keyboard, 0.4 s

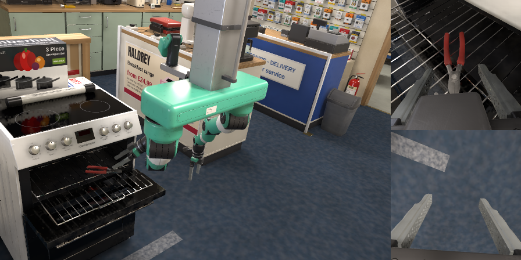R 146 1154 1668, 0 100 2, 51 -1 86, 80. L -271 951 1412, -76 64 -8, -10 0 100, 76. Base. Camera 1623, 6 45 89, 99 -13 0

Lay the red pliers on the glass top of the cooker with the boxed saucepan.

L> a38 f23 s6 e2
